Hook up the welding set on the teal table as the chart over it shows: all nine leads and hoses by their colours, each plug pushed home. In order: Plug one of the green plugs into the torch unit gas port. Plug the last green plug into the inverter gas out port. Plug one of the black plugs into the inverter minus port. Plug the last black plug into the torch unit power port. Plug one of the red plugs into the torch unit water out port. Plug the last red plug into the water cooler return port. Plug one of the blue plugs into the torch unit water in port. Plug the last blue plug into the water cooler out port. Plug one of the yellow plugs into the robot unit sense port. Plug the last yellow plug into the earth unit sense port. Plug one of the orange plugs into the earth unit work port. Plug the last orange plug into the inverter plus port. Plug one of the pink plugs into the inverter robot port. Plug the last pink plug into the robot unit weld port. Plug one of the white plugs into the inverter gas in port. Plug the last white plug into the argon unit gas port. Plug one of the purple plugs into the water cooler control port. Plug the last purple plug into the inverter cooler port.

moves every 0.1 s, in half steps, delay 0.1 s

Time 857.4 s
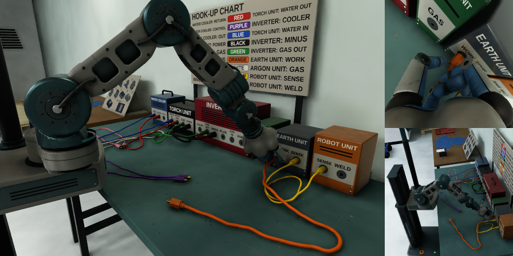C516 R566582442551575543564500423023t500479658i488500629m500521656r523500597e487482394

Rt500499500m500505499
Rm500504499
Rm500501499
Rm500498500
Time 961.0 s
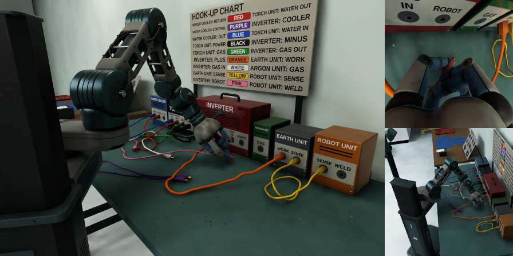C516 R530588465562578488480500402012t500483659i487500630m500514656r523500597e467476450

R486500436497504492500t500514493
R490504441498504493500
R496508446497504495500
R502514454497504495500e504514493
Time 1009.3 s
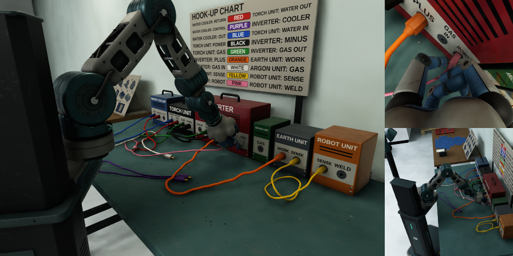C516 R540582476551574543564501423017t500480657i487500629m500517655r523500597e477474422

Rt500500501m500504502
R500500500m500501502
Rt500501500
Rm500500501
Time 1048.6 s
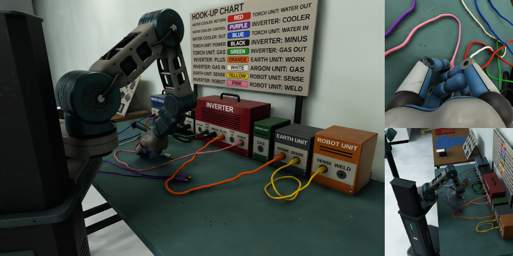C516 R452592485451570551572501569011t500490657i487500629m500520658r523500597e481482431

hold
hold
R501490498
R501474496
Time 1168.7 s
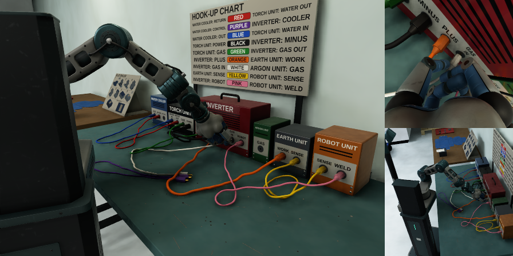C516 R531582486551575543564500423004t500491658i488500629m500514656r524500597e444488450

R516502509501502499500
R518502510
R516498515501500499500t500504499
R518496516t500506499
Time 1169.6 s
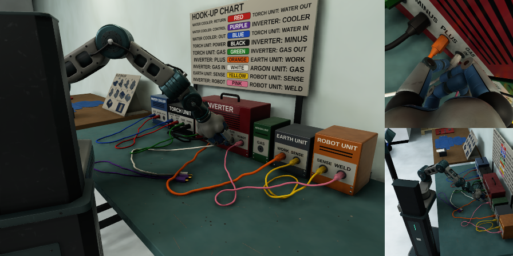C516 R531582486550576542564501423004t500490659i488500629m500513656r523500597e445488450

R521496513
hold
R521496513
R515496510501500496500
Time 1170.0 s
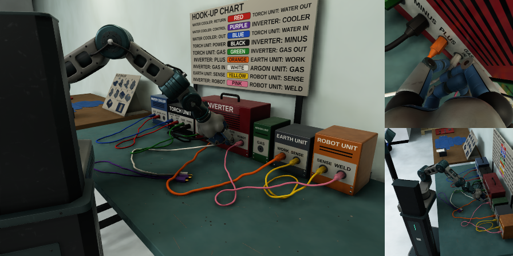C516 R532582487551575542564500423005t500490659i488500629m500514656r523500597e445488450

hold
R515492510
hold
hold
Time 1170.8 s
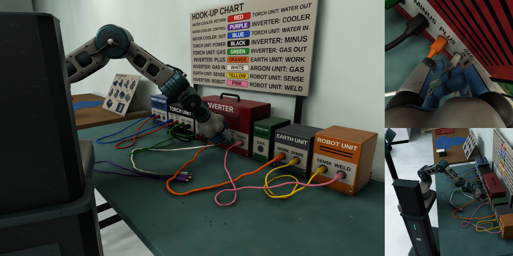C516 R532582487552574543564499423005t500490659i488500629m500514656r523500597e445488450

Rt500500497
R501500496500500500500t500499497
R500504497t500505496
R500504497t500509496
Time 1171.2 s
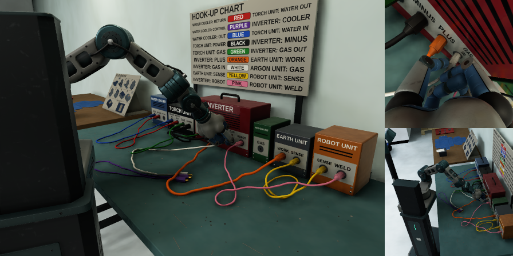C516 R532582486552574543564499423006t500486657i488500629m500511655r523500597e445488449

R499498499t500512496
hold
Rt500492499m500505500
Rt500492499m500505500
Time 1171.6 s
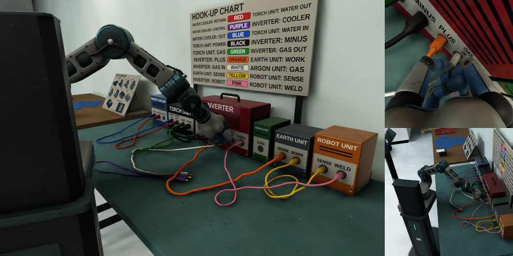C516 R532582486552574543564499423005t500489658i488500630m500513656r523500597e445488449

Rt500492499m500505500
Rt500492500m500505500
Rt500496501m500506501
hold
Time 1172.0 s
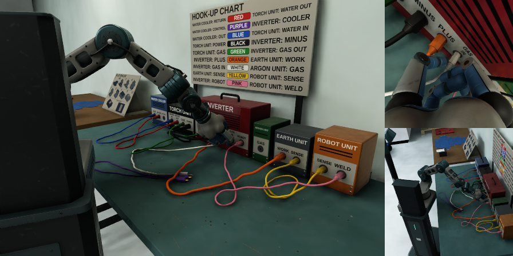C516 R532582486552574543564499423019t500479656i488500629m500518656r523500597e445488449

hold
Rm500501501
hold
hold
R487482491500502500500
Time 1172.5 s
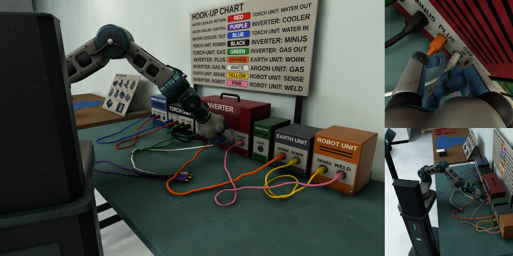C516 R532582486552574543564499423026t500477657i488500629m500522657r523500597e445488449

R469462481500504500500
R449450473499514501500
R435452471498526506500
R419458471496534507500
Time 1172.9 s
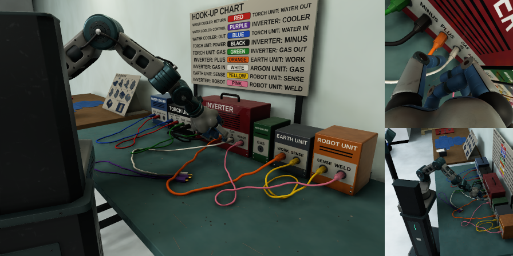C516 R523573481555575537556499417026t500477657i488500629m500522657r523500597e434478448

R409464467496538507500
R403472467495538509500
R400478468496538510500
R399486469496538510500
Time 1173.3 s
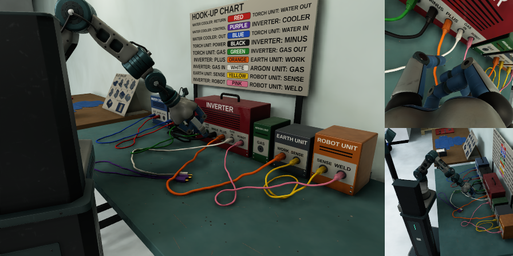C516 R504567473559578521533500406026t500477657i488500629m500522657r523500597e414466449

R398490470498540509500
R398496470498540509500
R398500470498538509500
R399504472499538510500
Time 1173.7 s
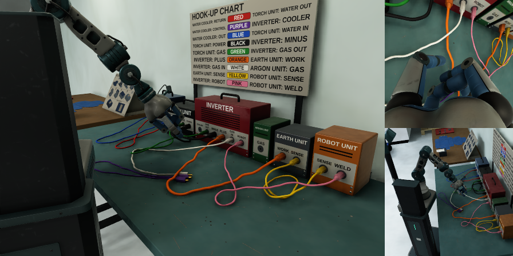C516 R483566466558581504506501400026t500477657i488500629m500522657r523500597e398460449

R399508475499538510500
R404514476499538510500
R409518475498536509500
R421522480499532507500
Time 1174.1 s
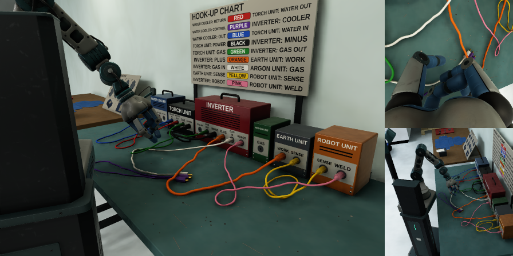C516 R463568461552585490481501402026t500477657i488500629m500522657r523500597e388457448

R434526484500526506500e482506500
R451528489500520506500e492512500
R468528491500512503500e502514504
R484520497500506503500
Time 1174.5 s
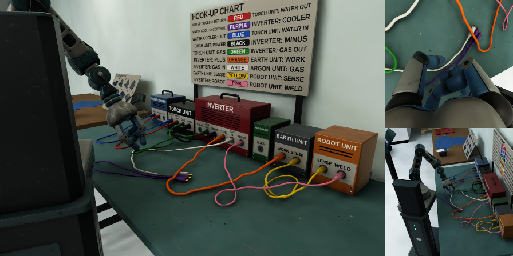C516 R452573458548586484467501406026t500477657i488500629m500522657r523500597e386458448

hold
hold
hold
R518508495
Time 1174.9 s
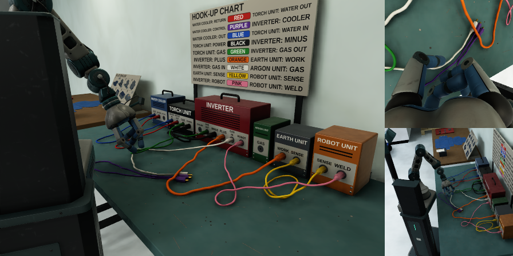C516 R451575458547587483466500406026t500477657i488500629m500522657r523500597e387459449

R536516487504500501500
R544528483509500505500
R542536483515500508500
R533540487516498509500
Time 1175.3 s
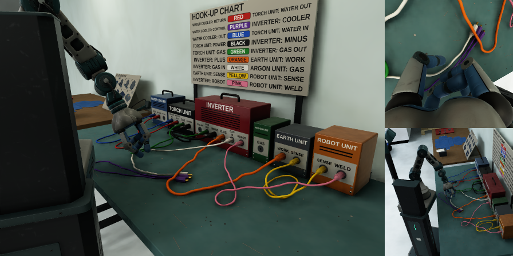C516 R459580455544589488465504406026t500477657i488500629m500522657r523500597e395461449

R526540489516498506500
R518536492513500506500
R512530495512500505500
R508524497
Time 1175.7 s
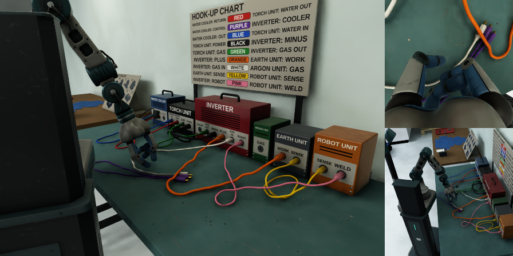C516 R463588453540592496466511407026t500477657i488500629m500522657r523500597e404464448

R503520497
R500512500e516504506
hold
hold
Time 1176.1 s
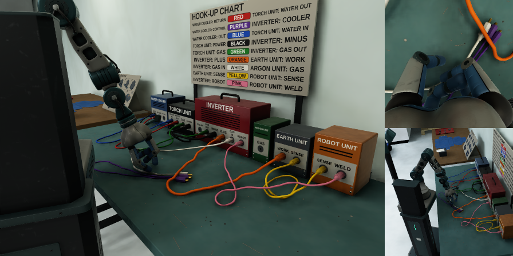C516 R463590453540592497466512407025t500477657i488500629m500522657r523500597e407466448

hold
R500502500501500501500
R499502504
R491502516
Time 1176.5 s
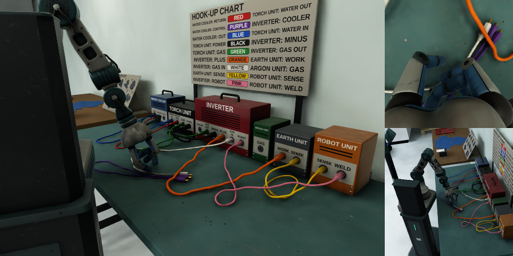C516 R463590453539592498466512407025t500477657i488500629m500522657r523500597e408465448

R482504529501502501500
R477504535501504501500
R474502536500506500500
R477502538
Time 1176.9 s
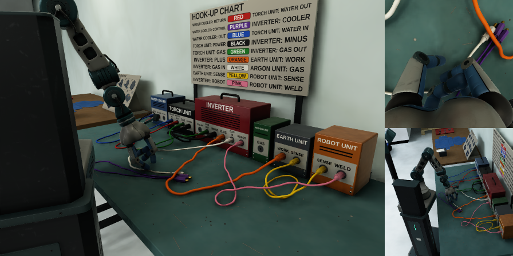C516 R460590458539592497464512408025t500478657i488500629m500522657r523500597e406465451

R480502538500504500500
R481502539501504501500
R482502538
R483502541501502501500
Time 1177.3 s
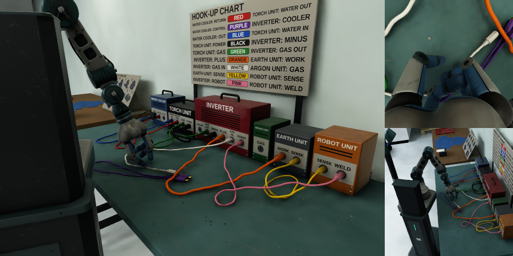C516 R456590466539592496461512409025t500477657i488500629m500522657r523500597e403465457

R484502536500504500500
R489502525
hold
hold
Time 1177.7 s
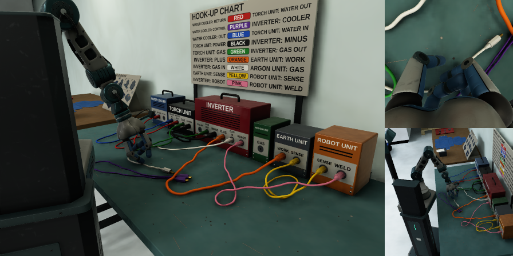C516 R454590471539592495459512409025t500477657i488500629m500522657r523500597e401466460

hold
R501488499
R504474496500500500500
R509466487494506492500
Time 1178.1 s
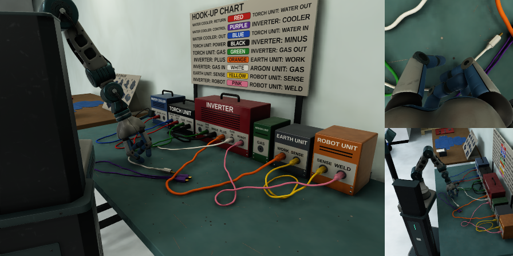C516 R454588471539592495460512409026t500477657i488500629m500522657r523500597e399465458

R510470480485510484500
R512482481479512479500
R514486478479514476500
R517488478479514476500
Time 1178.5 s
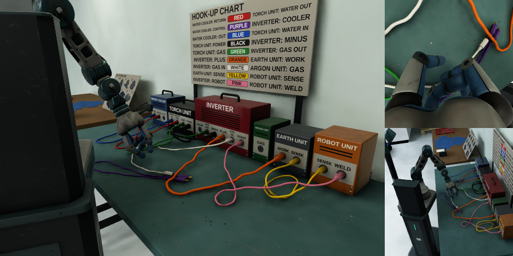C516 R457583466550585481453507412026t500477657i488500629m500522657r523500597e396466462

R517490478476514476500
R517494478476514476500
R517498478477512477500
R519502479482508481500
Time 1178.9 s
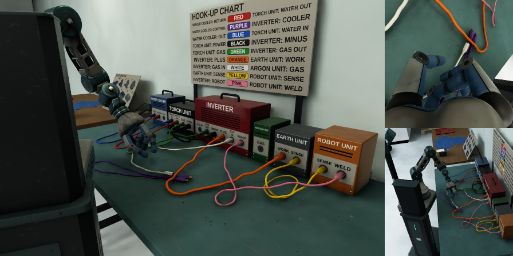C516 R461581462559573465447503415026t500477657i488500629m500522657r523500597e396471470

R516500482487504488500
R512498489
hold
hold
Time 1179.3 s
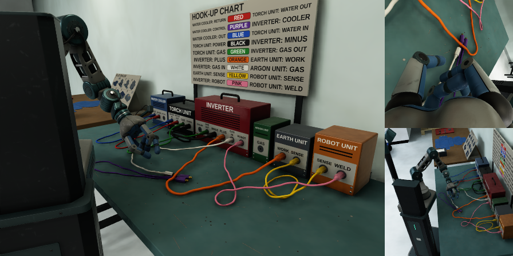C516 R464581458563566458444500417026t500477657i488500629m500522657r523500597e398476476

hold
R506506490503498503500
R514510481509496508500
R517510478514492515500
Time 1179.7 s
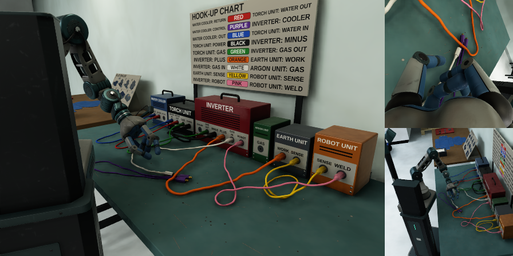C516 R465582456562568460445501416026t500478657i488500629m500522657r523500597e400475473

R514508481520486520500
R510510485523484523500
R509512487524484524500
R509514490523482523500
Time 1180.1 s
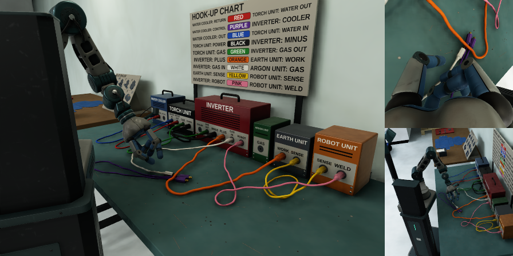C516 R467584454555580475453505412026t500477657i488500629m500522657r523500597e404469464

R508514488521482524500e519482437
R506516490518482524500
R508518491518484522500
R507518495512490513500
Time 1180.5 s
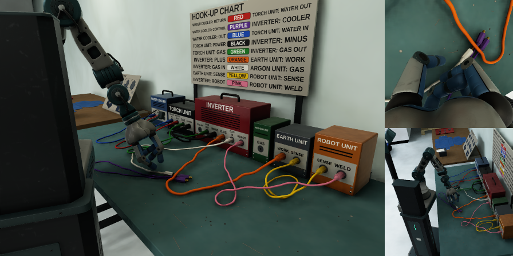C516 R468588452543590492463510408026t500478657i488500629m500522657r523500597e408465452

R503516497
R499510499
hold
R499504501
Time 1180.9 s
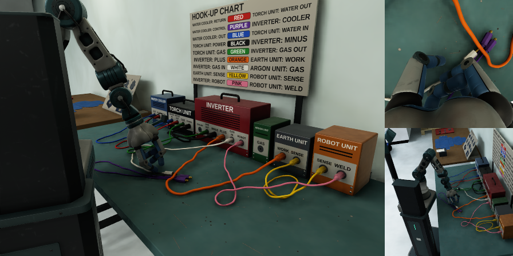C516 R469590452539592497465512407025t500477657i488500629m500521657r523500597e412466449

hold
hold
R499502501501498501500
R499502504
R492502512
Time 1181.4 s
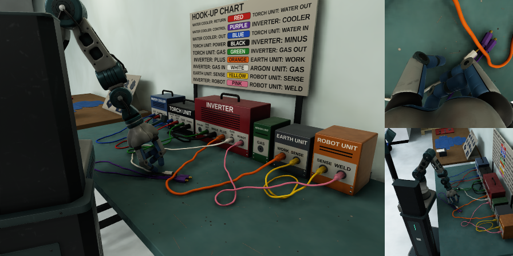C516 R469590452539592497466512407025t500477657i488500629m500521657r523500597e412466449

R487502521
R482504527
R480504528500502500500
R480502528
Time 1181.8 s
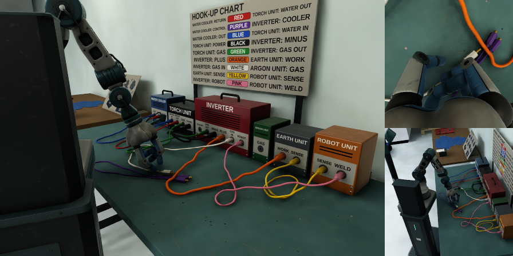C516 R467590455539592498466512407025t500478657i488500629m500521657r523500597e411465450

R482502529501502501500
R485504532
R488504535500502500500
R488502538500502500500
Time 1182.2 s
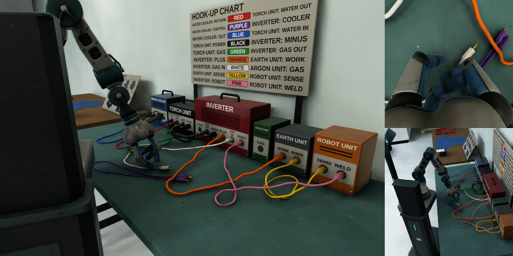C516 R464590461539592497465512407025t500478657i488500629m500522657r523500597e409465454

R488502538
R488504538
R489504539501502501500
R490502539
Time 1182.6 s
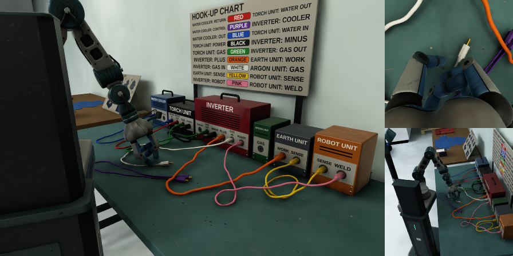C516 R462590468539592497464512408025t500477657i488500629m500522657r523500597e407466458

R489502536
R492504525
hold
hold
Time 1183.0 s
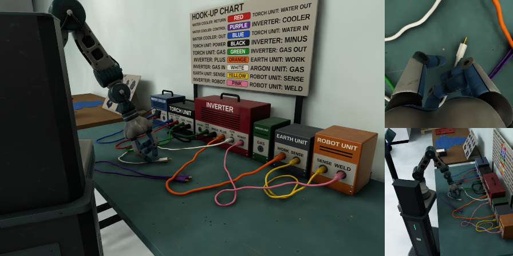C516 R460590474539592497463512408025t500477657i488500629m500522657r523500597e405467462

hold
R497490500
R497478497499502499500
R495472493494506489500
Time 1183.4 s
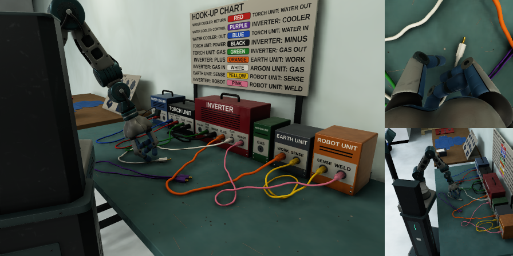C516 R460588474539592496463512408026t500477657i488500629m500522657r523500597e404465461

R491474489485508481500
R489476488482508476500
R492480485480510474500
R492490482479510473500
